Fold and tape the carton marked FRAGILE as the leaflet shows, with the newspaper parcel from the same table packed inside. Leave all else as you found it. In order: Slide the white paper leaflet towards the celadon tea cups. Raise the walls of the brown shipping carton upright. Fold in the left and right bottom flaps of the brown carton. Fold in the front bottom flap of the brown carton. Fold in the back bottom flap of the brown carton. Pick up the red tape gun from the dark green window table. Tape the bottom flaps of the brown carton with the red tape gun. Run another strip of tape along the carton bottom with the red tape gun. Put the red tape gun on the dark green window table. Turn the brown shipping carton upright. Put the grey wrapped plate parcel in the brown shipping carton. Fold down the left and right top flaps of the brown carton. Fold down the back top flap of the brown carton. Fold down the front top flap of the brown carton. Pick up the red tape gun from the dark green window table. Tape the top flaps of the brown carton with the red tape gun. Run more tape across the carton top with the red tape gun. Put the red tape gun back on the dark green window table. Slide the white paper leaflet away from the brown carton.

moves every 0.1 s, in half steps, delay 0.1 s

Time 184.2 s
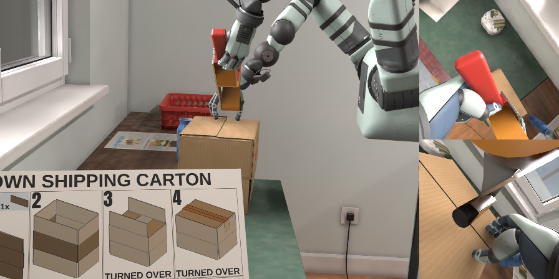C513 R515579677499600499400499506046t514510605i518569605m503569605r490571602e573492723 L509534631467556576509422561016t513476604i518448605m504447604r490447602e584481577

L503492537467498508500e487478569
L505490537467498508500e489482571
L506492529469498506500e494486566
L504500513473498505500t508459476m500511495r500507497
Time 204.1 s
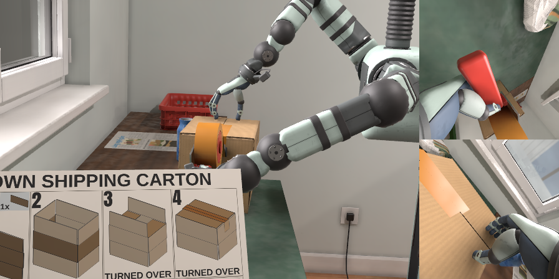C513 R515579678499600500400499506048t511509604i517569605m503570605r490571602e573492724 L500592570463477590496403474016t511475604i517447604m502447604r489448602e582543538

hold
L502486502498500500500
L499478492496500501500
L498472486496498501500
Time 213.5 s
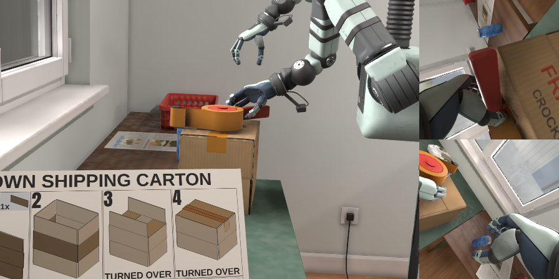C513 R530544717500600500401500488049t513509605i518571605m503571605r490571602e607493764 L522573665440561449564500423051t513493604i518429605m504429605r490429602e572488638

L503478504502500498500
L505458505505500495500
L505448505505500493500
L505446505505500495500
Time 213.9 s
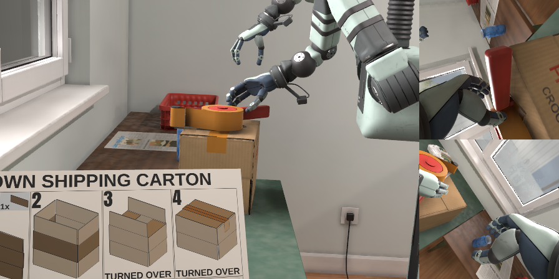C513 R530544717500600500401500488049t513509605i518571605m503571605r490571602e607493764 L522566665442565451564500424051t513492604i518429605m504429605r490429602e573484630

L507448507505500495500
L507452507505500495500
L506472503
L504490502
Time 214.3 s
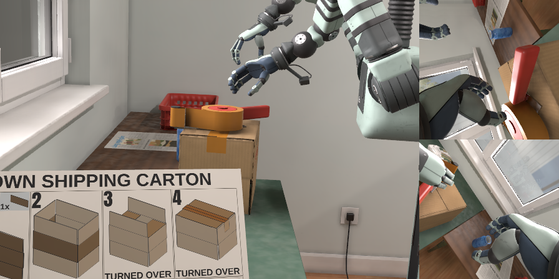C513 R530544717500600500401500488049t513509605i518571605m503571605r490571602e607493764 L523557666444568453564501423051t513492604i518429605m504429605r490429602e576479622

hold
hold
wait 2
L502502500
hold
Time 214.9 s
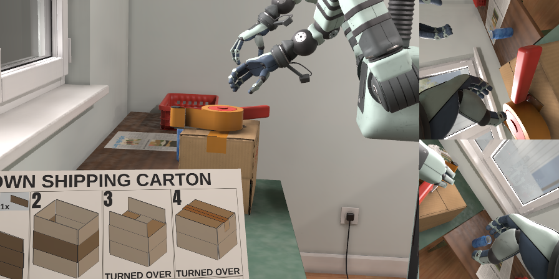C513 R530544717500600500401500488049t513509605i518571605m503571605r490571602e607493764 L523556666444568453564500424051t513492604i518429605m504429605r490429602e576479622

hold
hold
L495492459511492491500
L486482418520486484500
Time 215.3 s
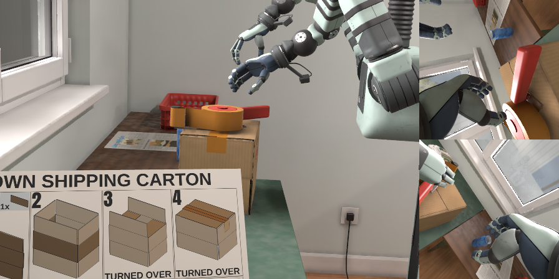C513 R530544718500600500401500488049t513509605i518571605m503571605r490571602e607493764 L523556663447571454566501425051t513492604i518429605m504429605r490429602e575479617

L481478397525484481500e484508345
L481480397525484481500e492522342
L484480401525484481500e505534347
R504502502498502502500 L486480403524482483500e516544357
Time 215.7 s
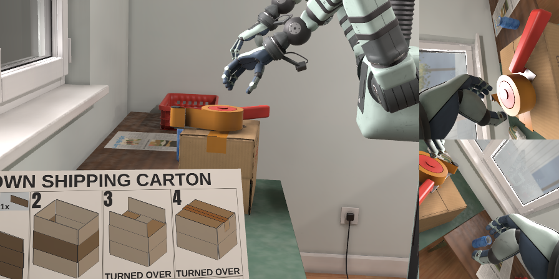C513 R530544717500600500401500488049t513509605i518571605m503571605r490571602e607493764 L519552640463586464575505434051t513492604i518429605m504429605r490429602e574482585

R501508478487514506500 L484480401524482483500e525558364
R496514449477528509500 L483480399525484481500e522576372
R496518435472536511500 L483482399525484481500e518586387
R498520433472538513500 L483484399523482481500
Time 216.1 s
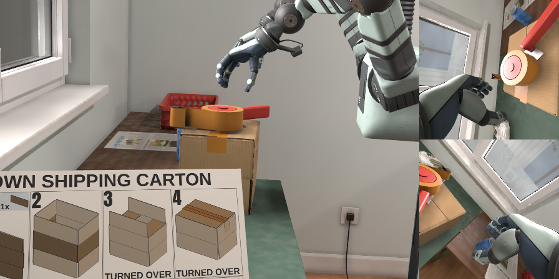C513 R529546707493599486400494507049t513509605i518571605m503571605r490571602e604492761 L515548618480595478584505445051t513492604i518429605m504429605r490429602e579497559

R500518436472536513500 L484482403523482481500
R502518438470536512500 L486478405524484483500
R500518439470536512500 L484482403524484483500
R496518439470536512500 L484486405522484483500
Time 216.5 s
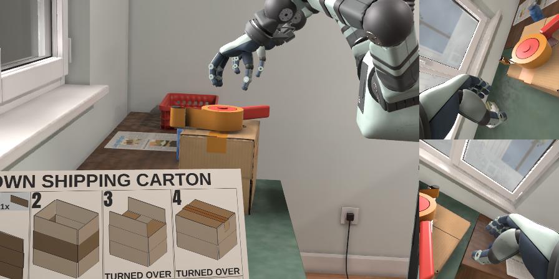C513 R528550692478593470407489535049t513509605i518571605m503571605r490571602e597486751 L511544596495600495590502457051t513492604i518429605m504429605r490429602e585509547

R496518437470538512500 L491492440513490490500
R498518437470538512500
R500518437470536512500e461482382
R500518439470536512500e463490376
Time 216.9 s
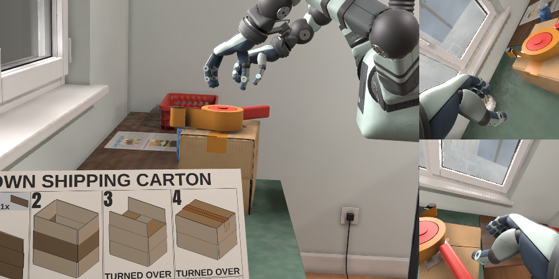C513 R526554677460582459421492561049t513509605i518571605m503571605r490571602e589481730 L510544588500600501592500461051t513492604i518429605m504429605r490429602e586511545

R498520435470538512500e471498367
R498518437472536513500e480506372
R501512462483522508500 L502500500
R501504490
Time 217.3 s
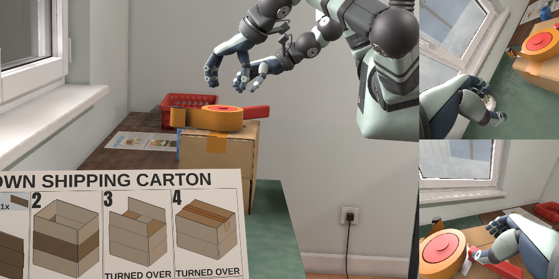C513 R525557664444571457438499578049t513509605i518571605m503571605r490571602e585481708 L510544588500600501592500461051t513492604i518429605m504429605r490429602e586511545

hold
hold
hold
hold
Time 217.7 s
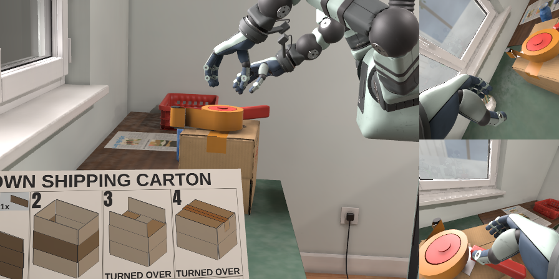C513 R525557665444571457438500579049t513509605i518571605m503571605r490571602e585481708 L510543589500600500592500461051t513492604i518429605m504429605r490429602e586511545

R502498500
R502498500 L502498500
hold
hold
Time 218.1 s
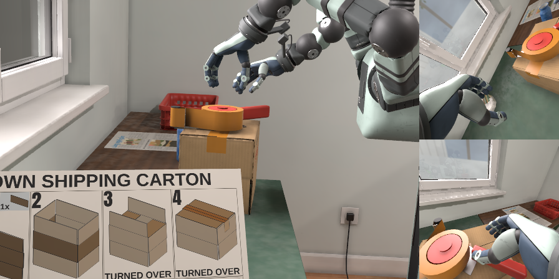C513 R525557664444571457438500579049t513509605i518571605m503571605r490571602e585481708 L510543588500600500592500461051t513492604i518429605m504429605r490429602e586511545

hold
R498522498
R495544495
R491554493
R491550493
